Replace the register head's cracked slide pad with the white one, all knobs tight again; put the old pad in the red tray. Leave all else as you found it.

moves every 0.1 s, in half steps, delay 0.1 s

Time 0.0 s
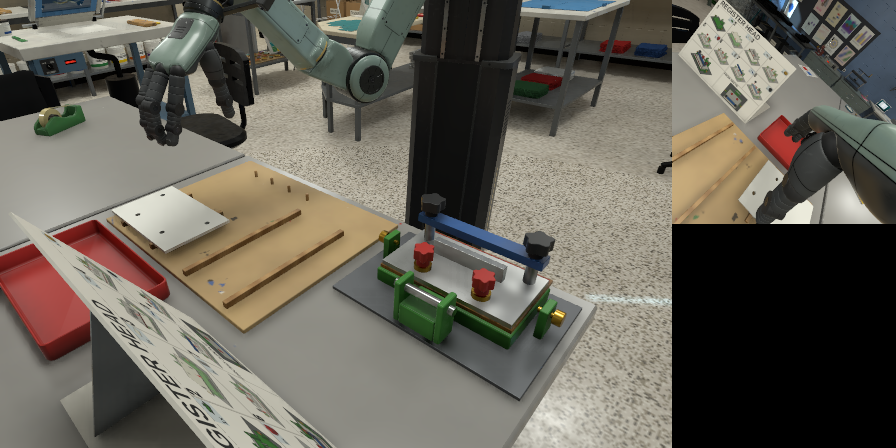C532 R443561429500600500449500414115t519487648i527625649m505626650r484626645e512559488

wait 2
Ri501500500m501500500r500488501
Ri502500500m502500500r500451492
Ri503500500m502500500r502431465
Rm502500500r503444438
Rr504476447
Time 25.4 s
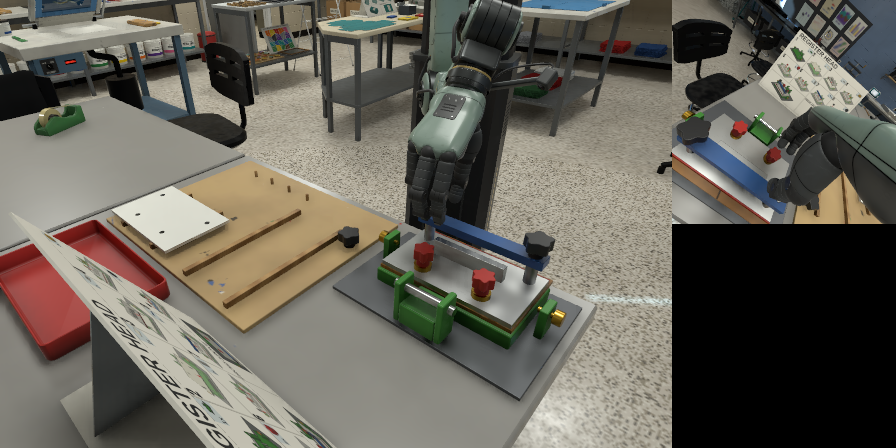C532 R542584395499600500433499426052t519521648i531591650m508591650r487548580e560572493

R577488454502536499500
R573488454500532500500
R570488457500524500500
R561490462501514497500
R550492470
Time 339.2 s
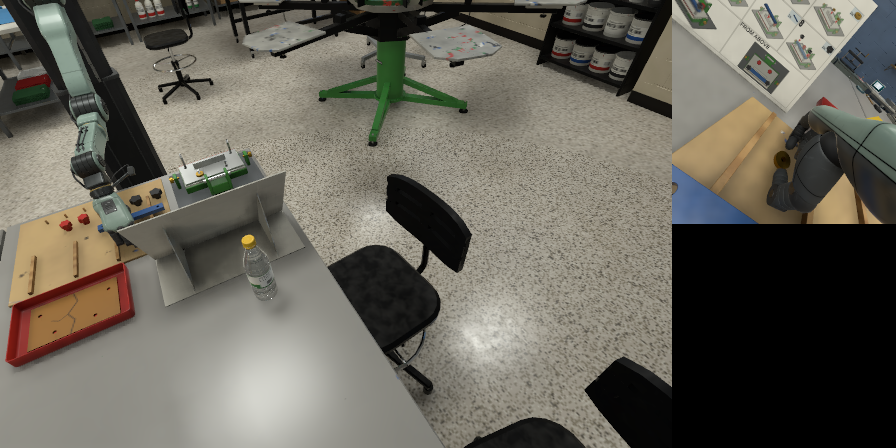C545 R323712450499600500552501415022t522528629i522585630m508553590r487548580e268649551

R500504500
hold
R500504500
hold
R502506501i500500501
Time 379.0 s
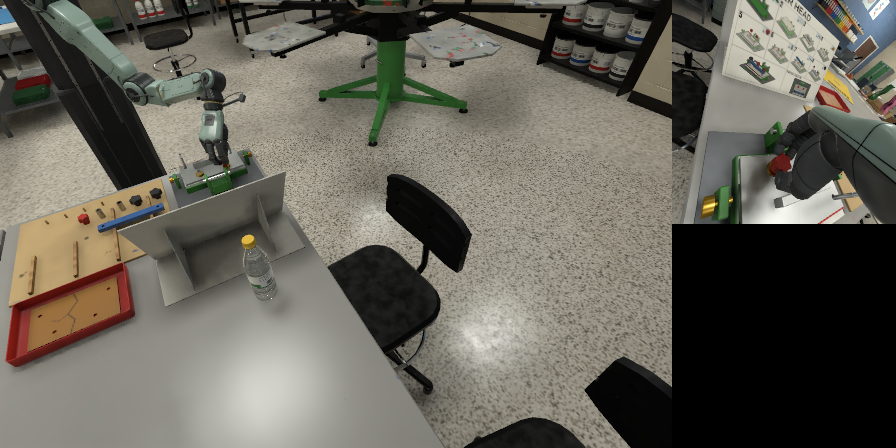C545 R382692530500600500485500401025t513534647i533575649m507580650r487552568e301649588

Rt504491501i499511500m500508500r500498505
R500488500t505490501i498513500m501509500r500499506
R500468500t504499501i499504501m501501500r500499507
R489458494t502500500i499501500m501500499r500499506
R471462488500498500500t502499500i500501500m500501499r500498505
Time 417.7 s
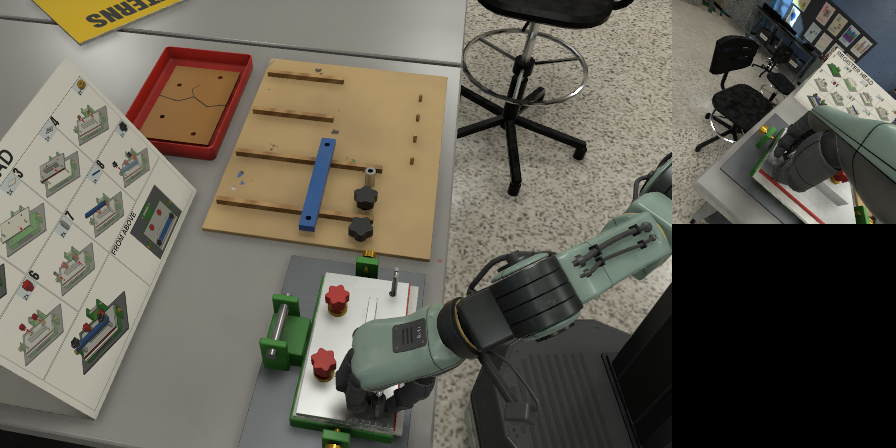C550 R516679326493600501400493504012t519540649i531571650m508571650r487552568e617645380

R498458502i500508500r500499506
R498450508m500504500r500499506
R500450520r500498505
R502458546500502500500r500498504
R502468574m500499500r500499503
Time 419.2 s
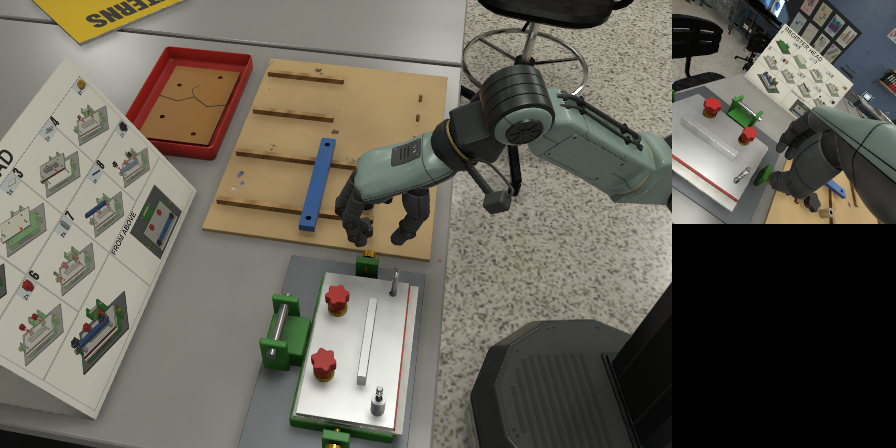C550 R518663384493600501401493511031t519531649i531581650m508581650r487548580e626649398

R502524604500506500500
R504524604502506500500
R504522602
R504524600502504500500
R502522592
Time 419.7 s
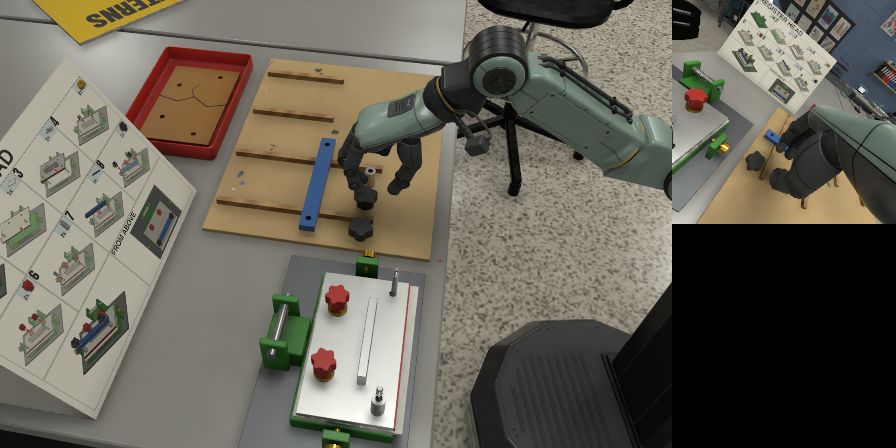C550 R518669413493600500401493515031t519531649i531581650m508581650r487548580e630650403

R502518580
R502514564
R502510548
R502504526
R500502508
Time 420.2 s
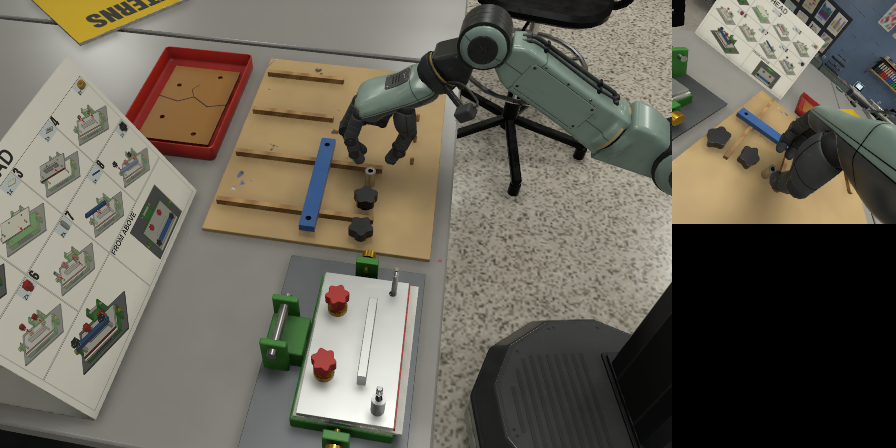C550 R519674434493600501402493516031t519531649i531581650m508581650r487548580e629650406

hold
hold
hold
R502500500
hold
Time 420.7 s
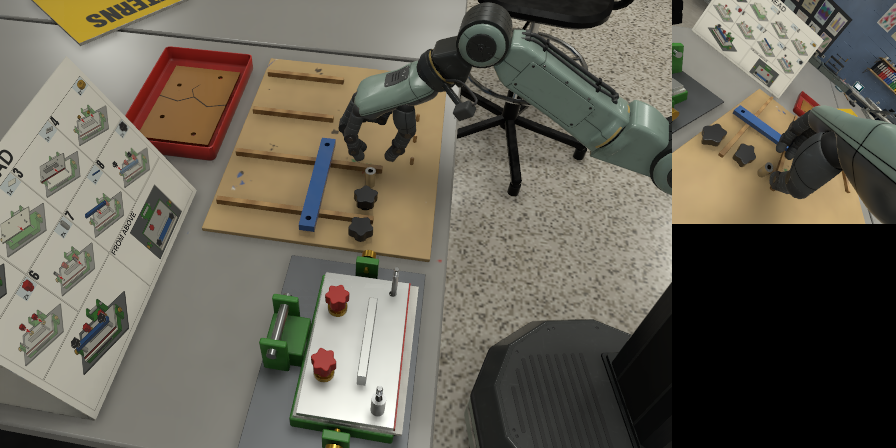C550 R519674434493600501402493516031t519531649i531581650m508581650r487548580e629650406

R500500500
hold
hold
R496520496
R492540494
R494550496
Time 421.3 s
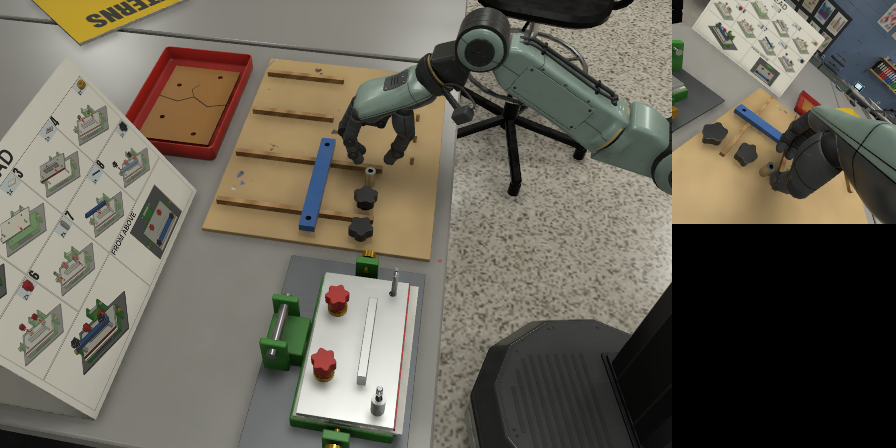C550 R518678433494600501402493516031t519531649i531581650m508581650r487548580e630650406

R496550498500502502500
R500542498
R502530500t500503500i500499500m500498500
R500516500t500506500i500496500m500494500
R500506500
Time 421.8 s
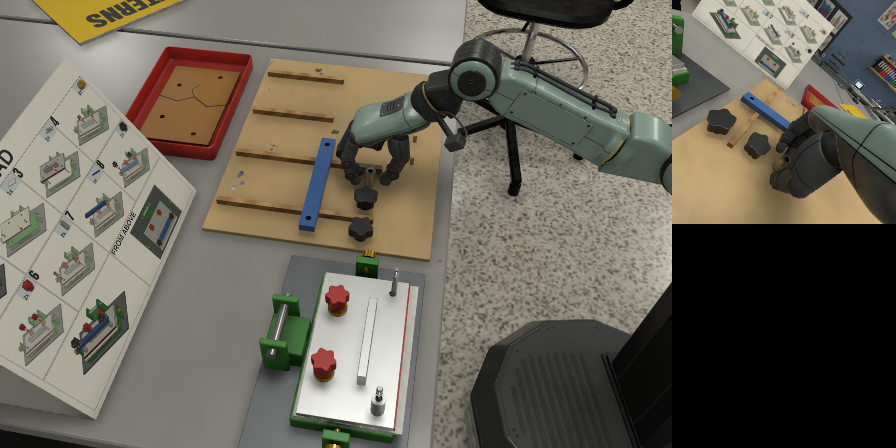C550 R518688433493600501402493517026t519534649i531580650m508578650r487548580e632650405

Rt500505500i500496500m500494500
Rt500505500i500496500m500494500
Rt500505500i500496500m500494500
Rt500505500i500496500m500494500
Rt500500499i500496500m500499499
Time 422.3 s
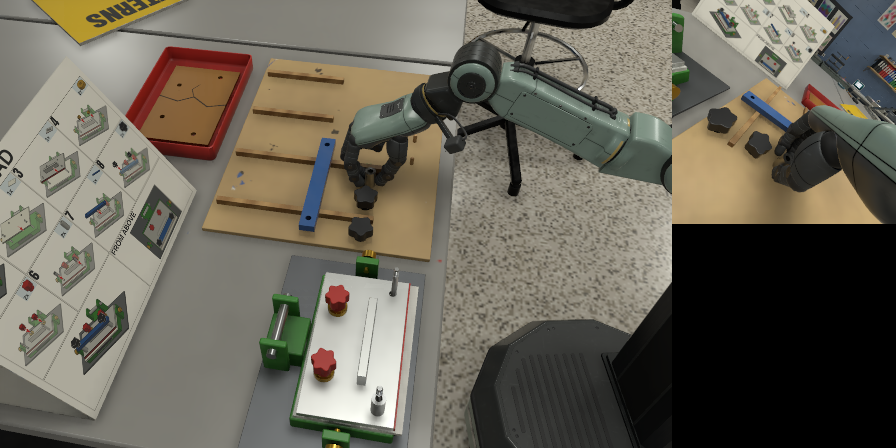C550 R518688433493600501402493517013t519540649i531574650m508570651r487548580e632650405

Rt500500499i500496500m500500499
Ri500495500
Ri500495500
Ri500499500
Rt501506499i499499499m500497499r500500499
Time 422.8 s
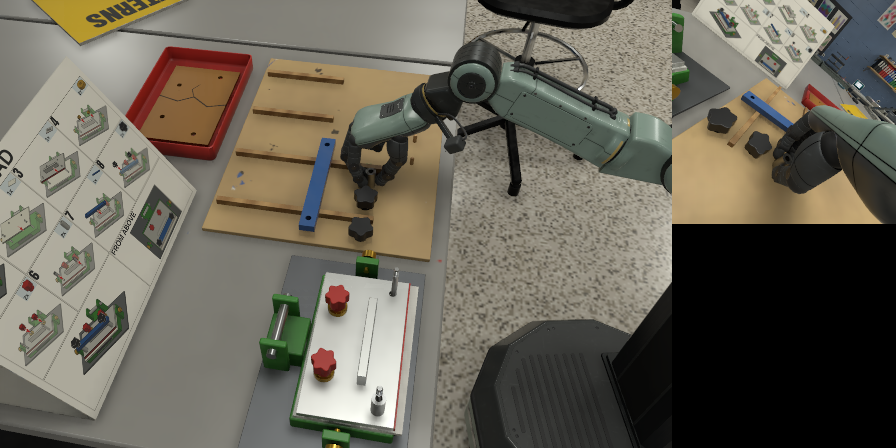C550 R518688433493600501402493517011t519539648i531568650m508570650r487548580e632650405

Rt501509497i499498498m500496498r500500496
Rt501507498i499497499
Rt501507498i499496499r500500496
Rt501509498i499495499m499496499r500500497
Rr500500497
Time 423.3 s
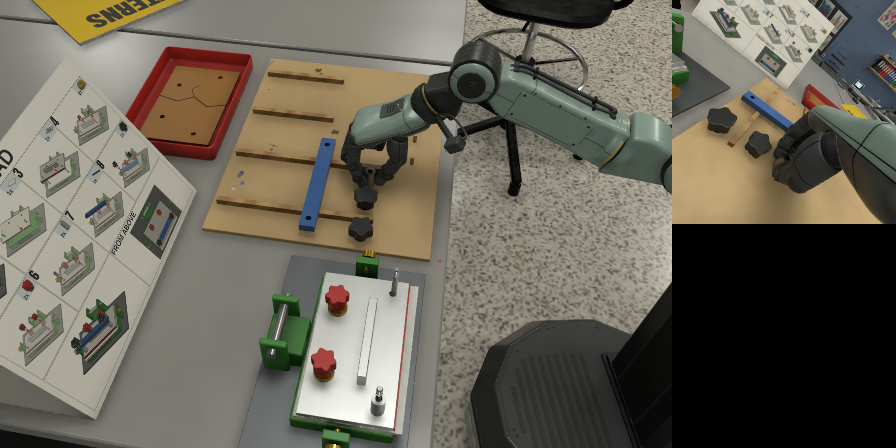C550 R518688433493600501402493517008t520542648i530569650m509569649r487549575e632650405

R500496500m499495498r500501497
R500478500i499494498r500501497
R500460496
R502456484t500509497r500501497
R504458470
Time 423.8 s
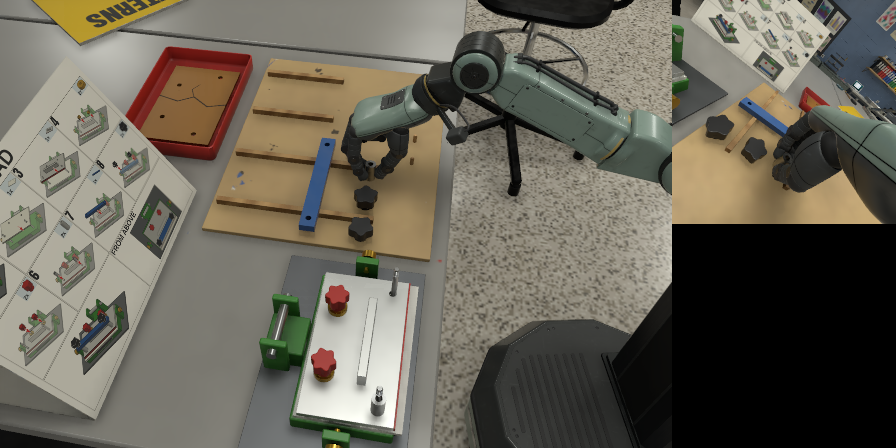C550 R518682432492600501402492517007t520542648i531569650m507568649r487550571e631650405

R504462448
R506466428500502498500t501510497i499494498r500501498
R506466414500504498500t501512497i499493498m500495498
R506464406t501513496m500494498
R508464402498502500500t501514496i499492497
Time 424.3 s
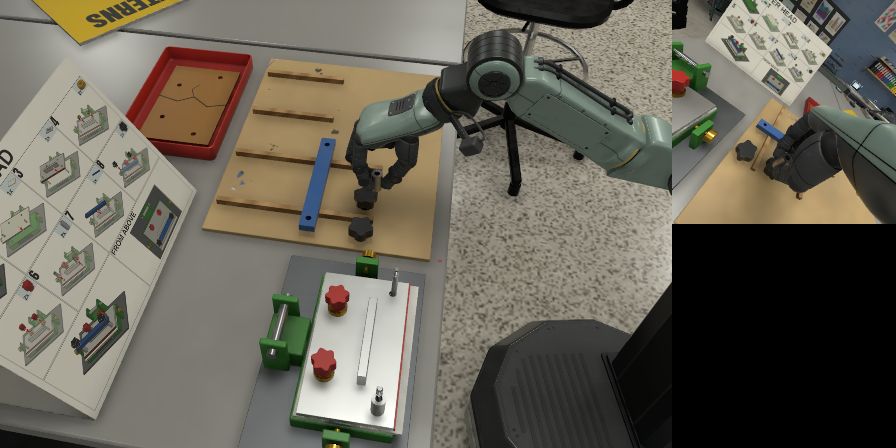C550 R520671412493600502402493519007t519542648i531568650m508568649r487551567e633650402

R508464402498504500500m500493497
R508464404i498492497
R508464404498502500500
R508466406498502500500
R506472412500502498500
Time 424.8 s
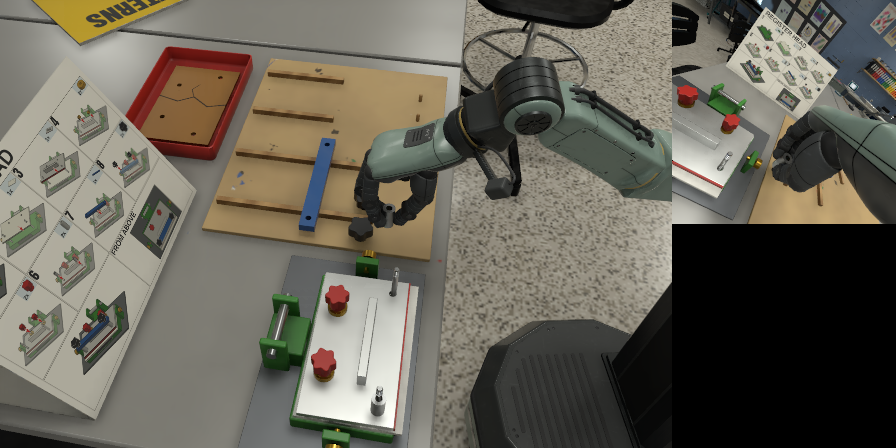C550 R522661385492600502403492523006t519542648i531567650m508568650r487551567e630650398

R506480422
R504492436
R502508458
R502520476498500500500
R502516490
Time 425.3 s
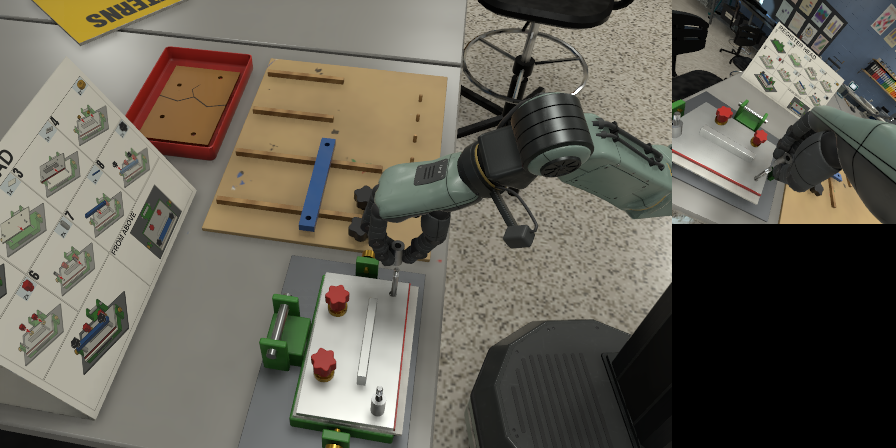C550 R523661370493600502403492523006t519542648i531567650m508568650r487551567e627649394

R502506498
hold
hold
hold
R500502502
R500504502500500498500
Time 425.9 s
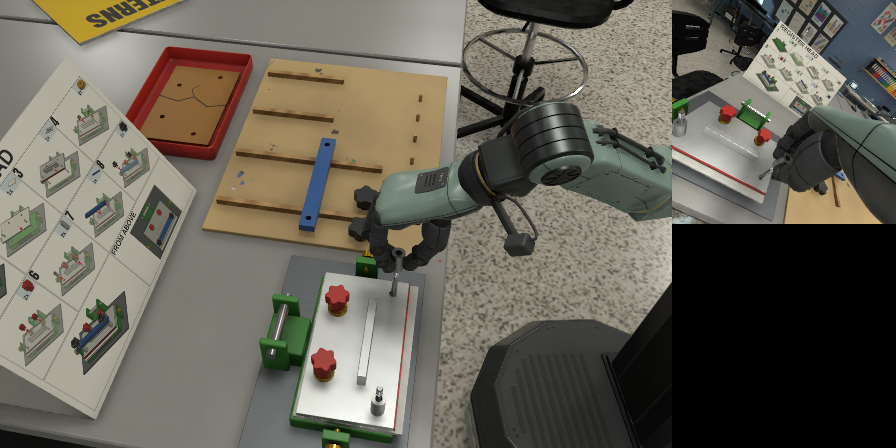C550 R524662369493600502403493523006t519542648i531567650m508568650r487551567e627649394

R502508502
R500512500
R500516500
R500516500
hold
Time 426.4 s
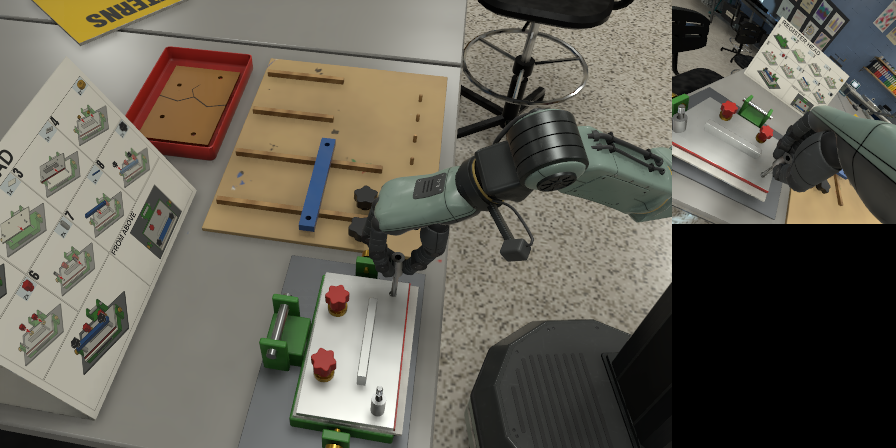C550 R524666370494600502403493523006t519542648i531567650m508568650r487551567e629650395

hold
R500500500
hold
R500502500
R500512500
R500524500
R502530500
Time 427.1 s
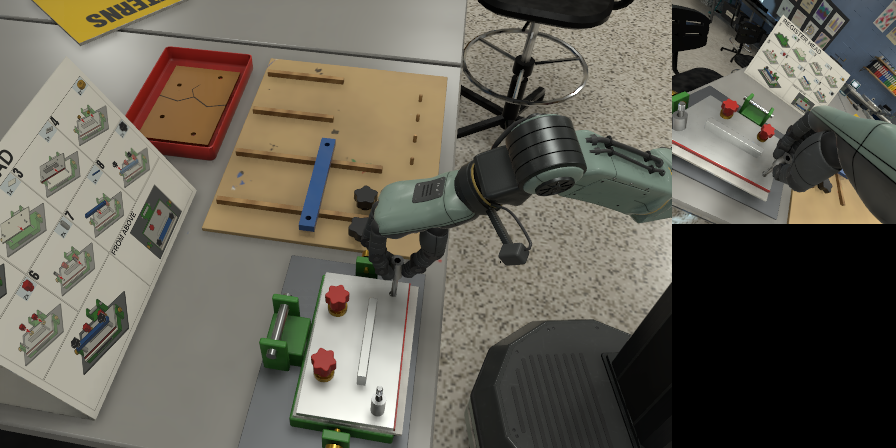C550 R524667370494600502403493523006t519542648i531567650m508568650r487551567e629650395

R502530500
R500532500
R500530500
R500528500
R500522500
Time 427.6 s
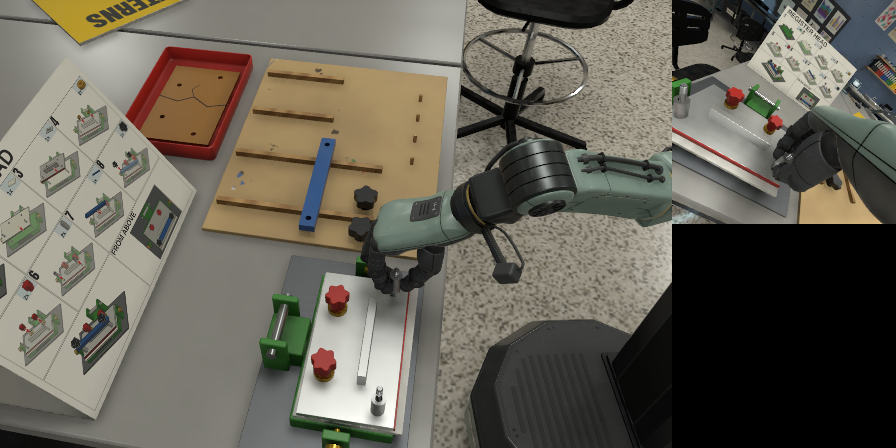C550 R524677370494600502403494523006t519542648i531567650m508568650r487551567e633650397

R500512500
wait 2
Rt501507498i499496499m500497499
Rt500501500i500499500m500499500
Rt500499500i500501500m500501500
hold
Rt500499500i500501500m500501500
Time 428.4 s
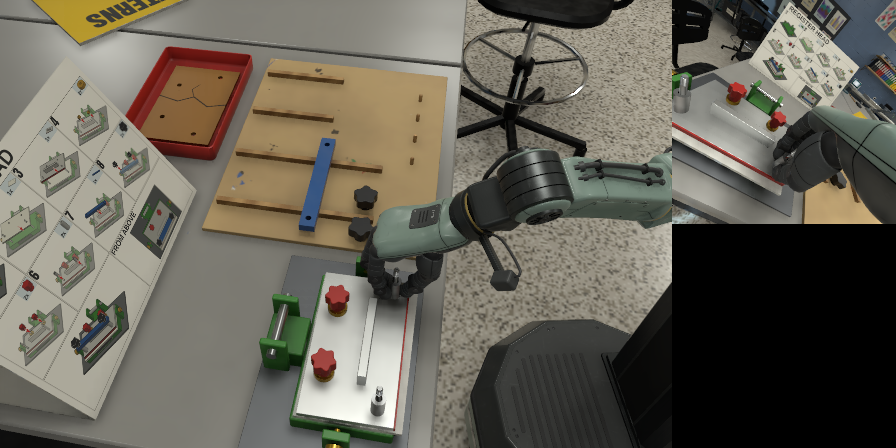C550 R524679370494600502403493523009t519540649i531569650m508569650r487551567e633650397

Ri500501500m500501500
Rt500495500i500505500m500506500r500500501
R500496500t500491500i499511500m500511500r500498506
R500480500t500491500i500510500m500511500r500497508
R500460500t501496500m500506500r500497508
R498444502i500502500r500499506
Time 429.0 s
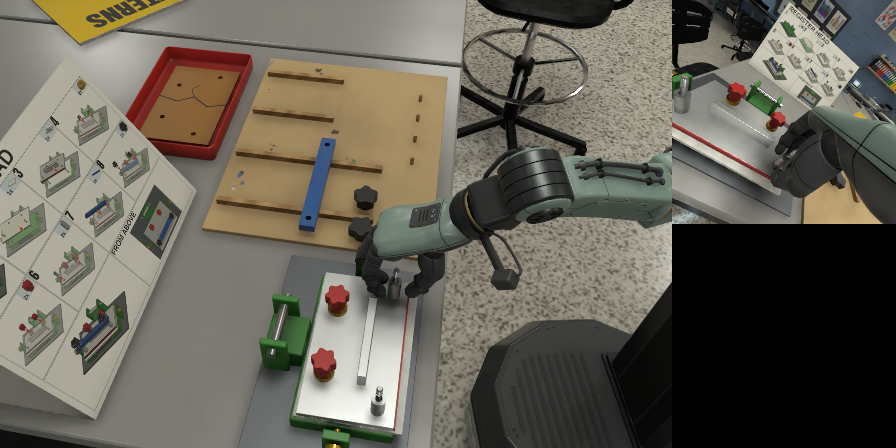C550 R524677370494600502403493523028t519532649i531579650m508580650r487549573e633650397

R498440506r500500504
R494452516500498500500t500496500i500504500m500503500
R486468526t500493500i500507500m500507500
R482486538t500492500i500508500m500508500r500500501
R476500548m500505500
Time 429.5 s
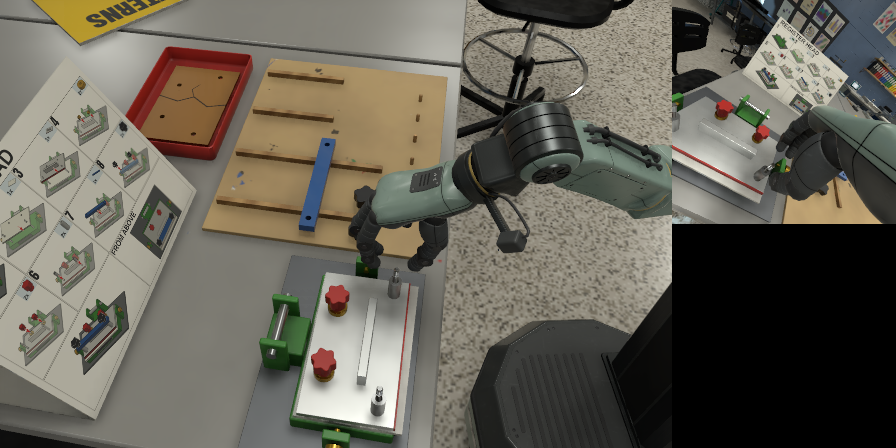C550 R522664373493600502403493522038t519528649i531585650m508585650r487548579e628650395

R468510564500498498500
R462514580500496498500
R460516588500496500500
R458516592
R458516592500498502500
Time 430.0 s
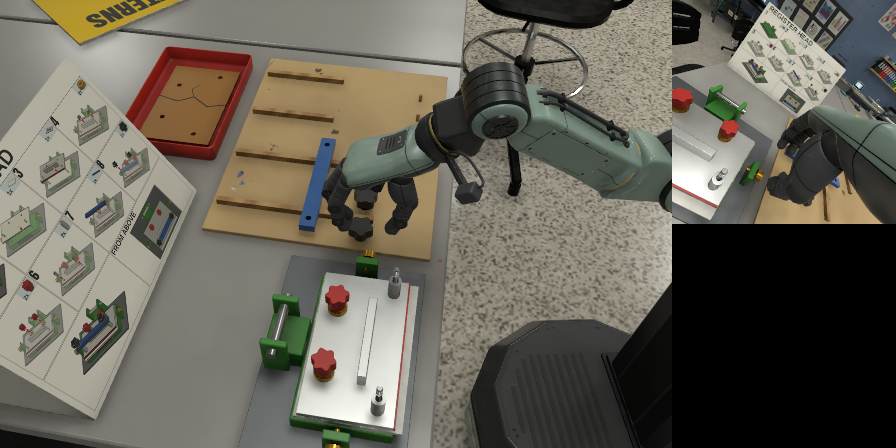C550 R513667392495600501402495520048t519523649i531590650m508590650r487548580e623649399

R458516592500496500500
R458516590
R458514588502498500500
R462514578
R468512568
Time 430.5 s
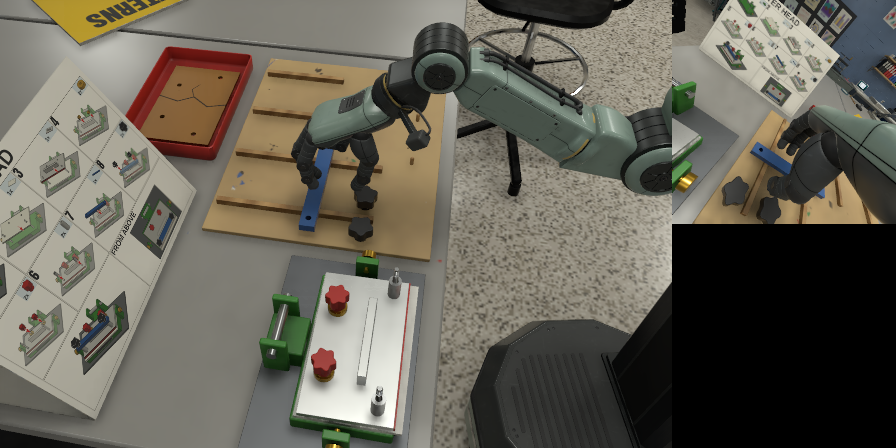C550 R500671419496600500402496517048t519523649i531590650m508590650r487548580e611646407

R476508554500500502500
R482506540
R490504522
hold
hold
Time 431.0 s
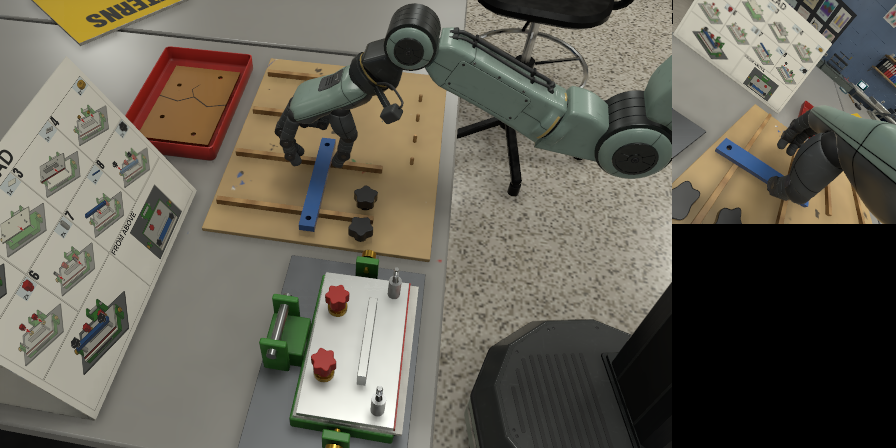C550 R495673431495600500402495517048t519523649i531590650m508590650r487548580e607644410

hold
hold
hold
R500520500502498500500
R502540498
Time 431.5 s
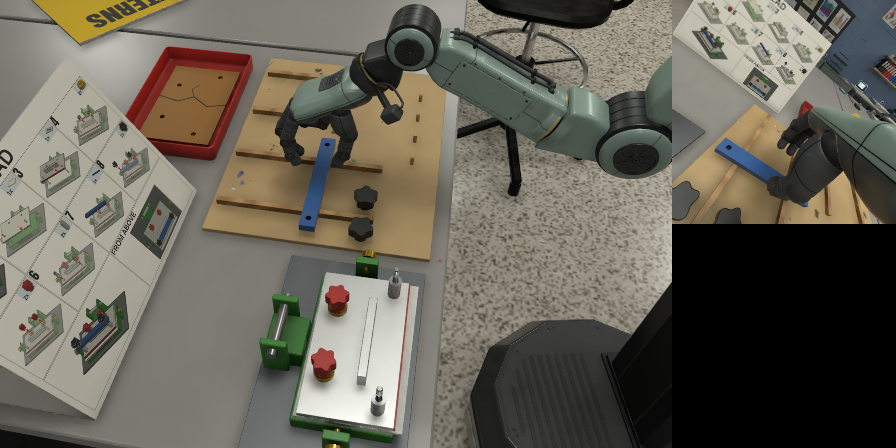C550 R495673430495600500402495517048t519523649i531590650m508590650r487548580e608644410

R502550498
R500548500
R500540500
R500530500t500503500i500498500m500498500
R500516500t500507500i500494500m500495500
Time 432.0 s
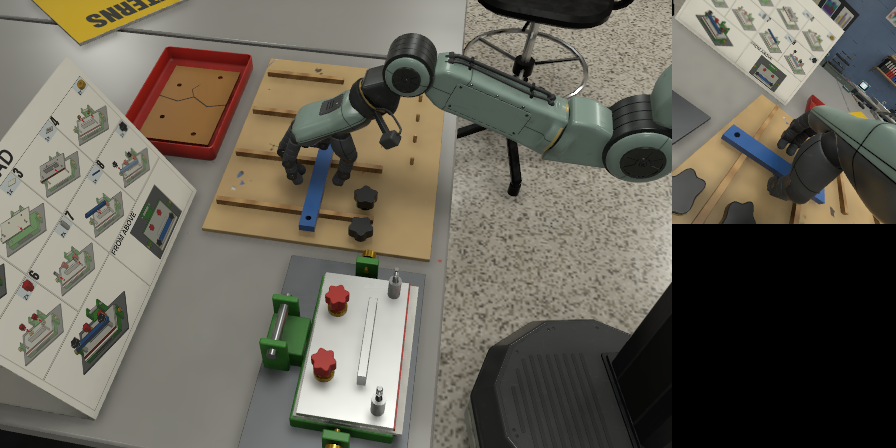C550 R495686430495600501401495516048t519523649i531590650m508590650r487548580e610645409

Rt500510500i500491500m500492500
Rt500511500i500490500m500490500
Rt500510500i500490500m500490500
Rt500503500i500494500m500495500
Rt500499500i500499500m500499500
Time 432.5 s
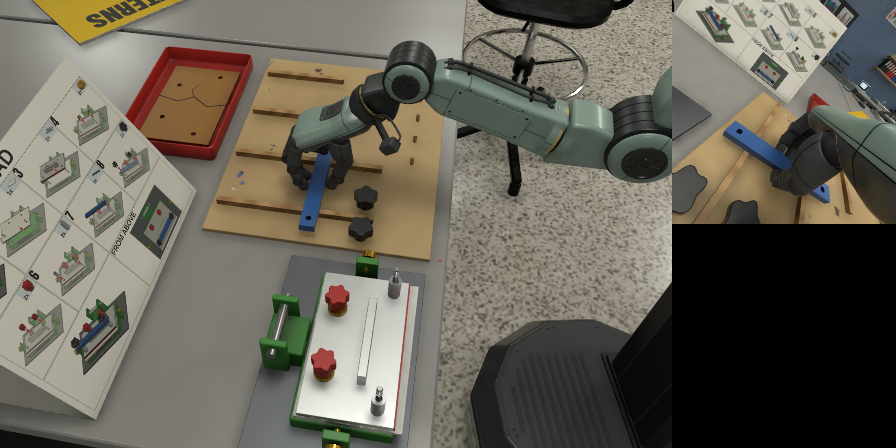C550 R495687430495600501401495516024t520535649i531578650m508578650r487548580e611645409

Rt501510497i499494498m500495498r500501499
Rt502522493i498489496m500490496r500500496
Rt503530489i498485495m499487494
Rr500500496
R500496500i498485495m499486494r500500497
R500484498r500500497
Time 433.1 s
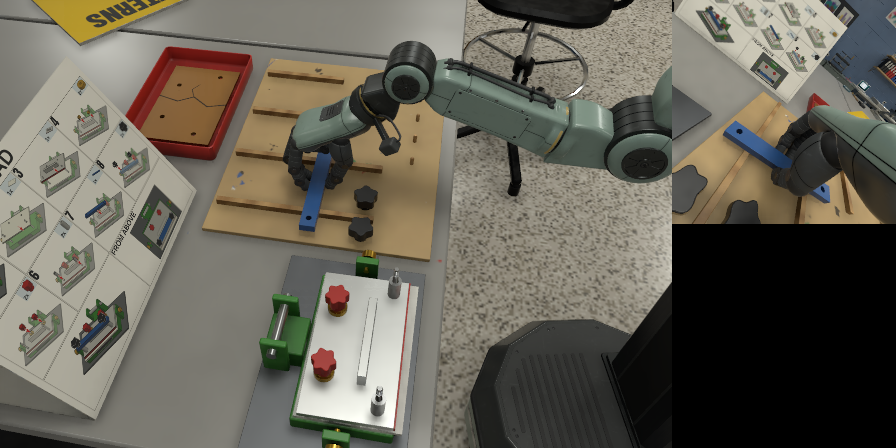C550 R495687430495600501401495516020t520537648i531576650m508576649r487548575e611645409

R502468494r500501497
R506458478r500501497
R514456456
R520458432r500501497
R524460414
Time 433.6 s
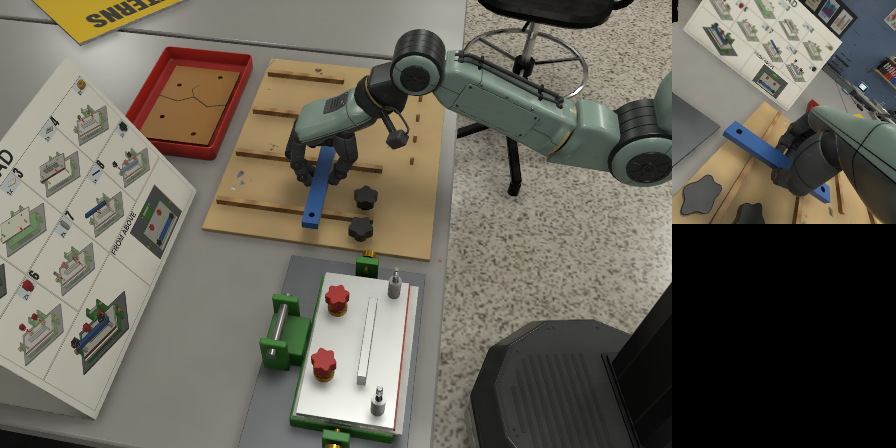C550 R497678423495600501401495516020t520537648i531576650m508576649r487549570e612646407

R528466406
R528470404r500502499
R528472402
R528474402
R526476402
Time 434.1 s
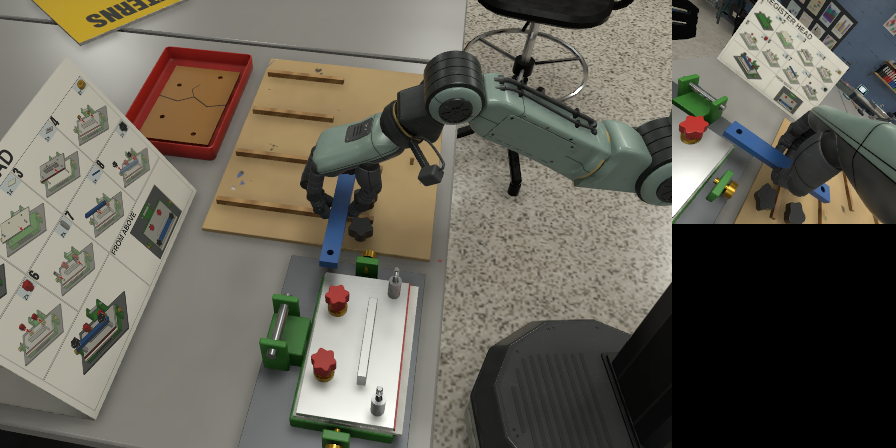C550 R506669394494600502401494516020t520537648i531576650m508576649r487552568e618648399

R528478400
R528480400500502498500
R528482400
R528484402
R528488406
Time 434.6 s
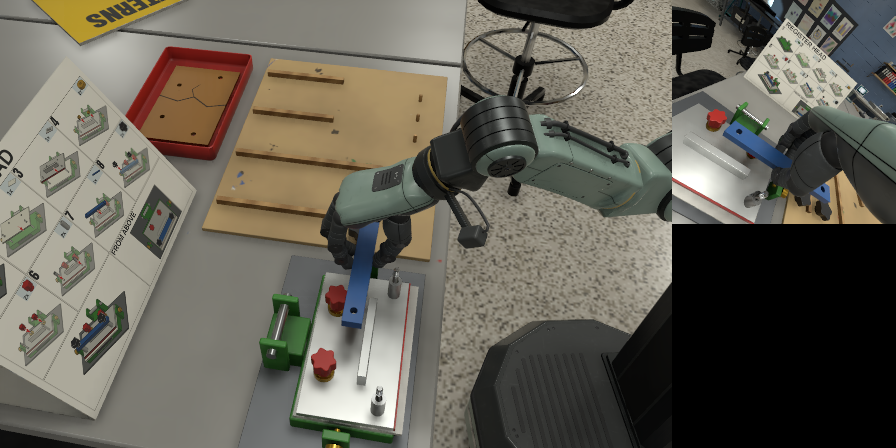C550 R513664370495600502402494517020t520537648i531576650m508576649r487552568e619648393

R524492418
R520496430
R516498444
R512500458
R506500476
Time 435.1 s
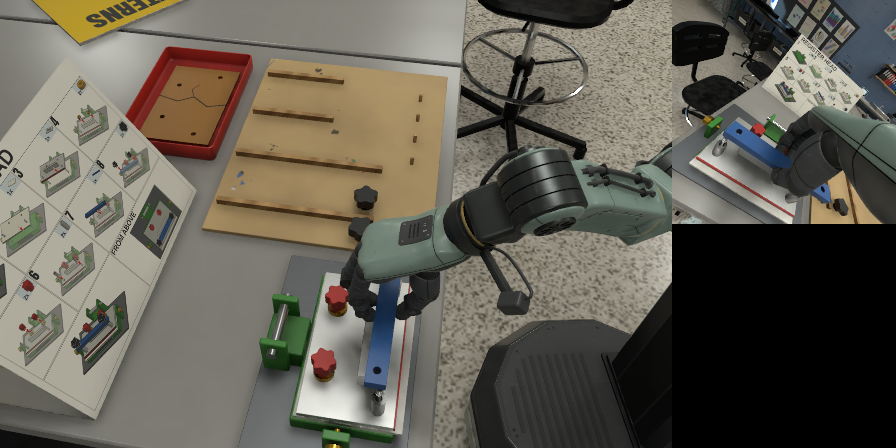C550 R519663350495600502402495517020t520537648i531576650m508576649r487552568e618647387

hold
hold
hold
hold
R500502500498500500500
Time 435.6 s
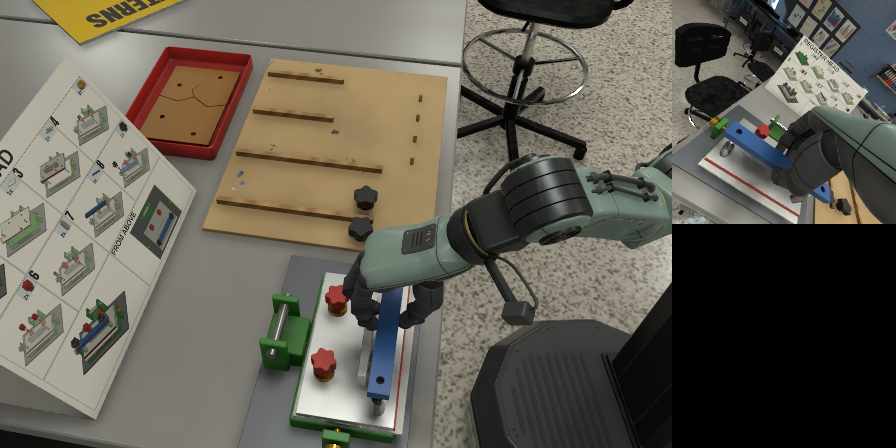C550 R519663348495600502402495517020t520537648i531576650m508576649r487552568e618647385

R502506500
R502508500498500500500
R500508500
R500510502
R500512502
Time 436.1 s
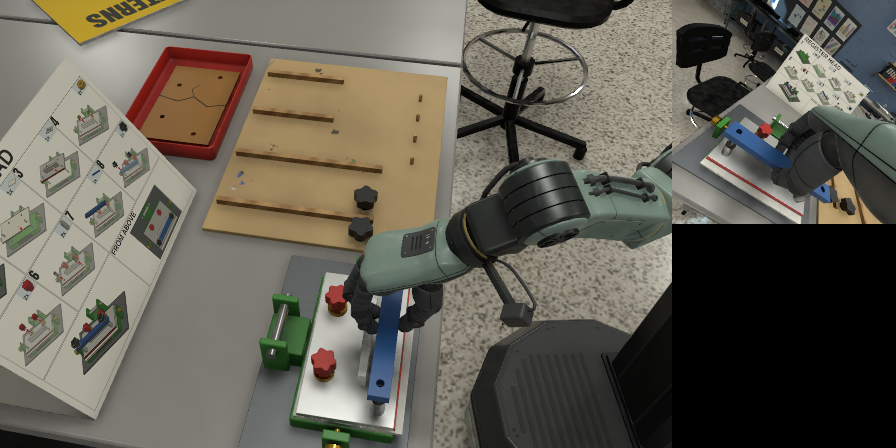C550 R519666348495600500402495517020t520537648i531576650m508576649r487552568e619647386

R500512500
R502510500
R502506500
R500502500
hold
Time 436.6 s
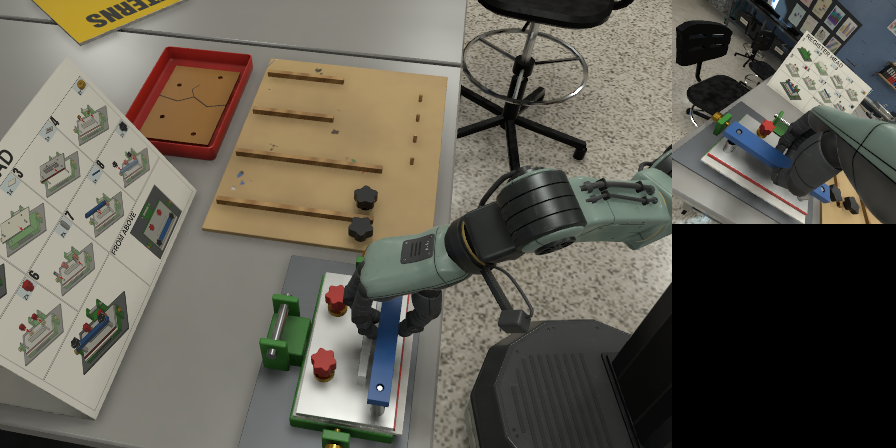C550 R519668348495600500402495517020t520537648i531576650m508576649r487552568e620647387

hold
hold
R500508500500500502500
R500516500
R502520502
R500526502
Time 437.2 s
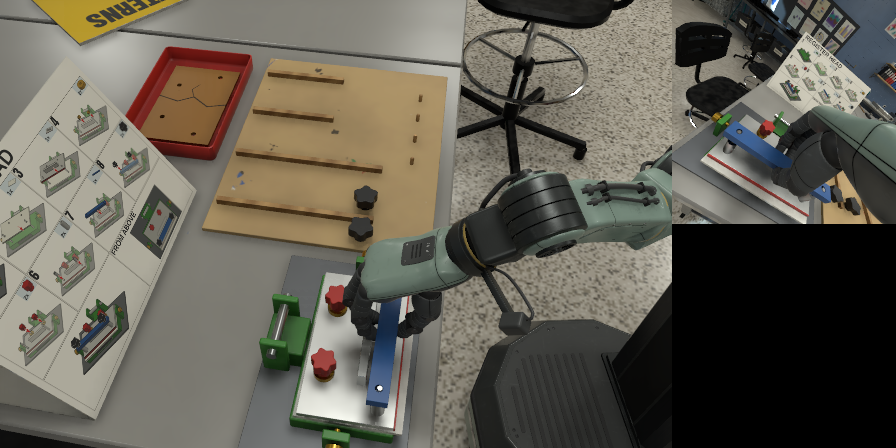C550 R519669348494600500402494517020t520537648i531576650m508576649r487552568e621647387

R500528500
hold
hold
R502516502
R502508502
R502502500
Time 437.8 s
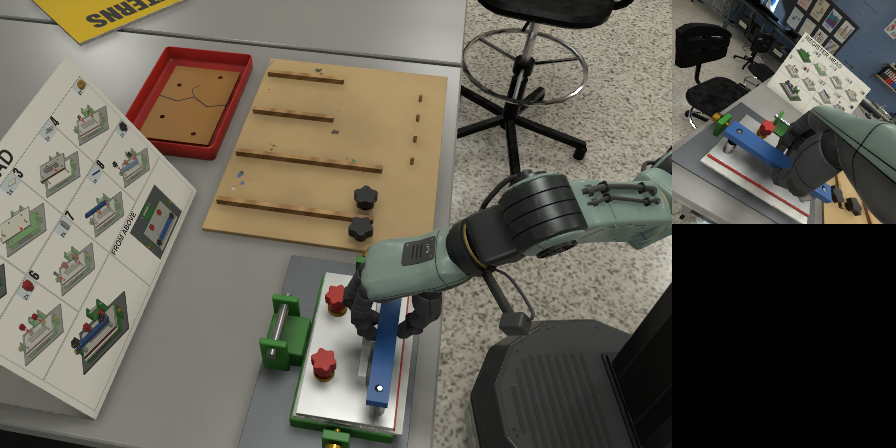C550 R519669348494600500402494517020t520537648i531576650m508576649r487552568e621647387

R502496500
hold
hold
R502500500
hold
